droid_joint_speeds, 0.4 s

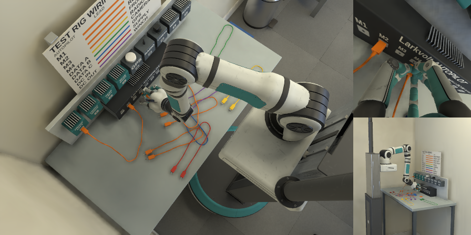R joints -21 73 115 20 -62 111, 577 118 901, 82 -2 -58, -20 -95 -25, 7, tips 0 -10 140, 6 -2 138, 5 8 140, -3 14 142, -12 -11 142. Torso joints 918. Base. Camera 192 420 2126, 16 -24 -96, -79 -61 2

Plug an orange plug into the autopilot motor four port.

[0.03, -0.04, -0.03, -0.01, 0.12, -0.04, 1.00, 0.000, 0.000, 0.000, 0.000, 0.000, 0.000, 0.000, 0.000, 0.000, 0.000, 0.000, 0.000, 0.000, 0.000, 0.000, 0.000, 0.000, 0.000, 0.000]
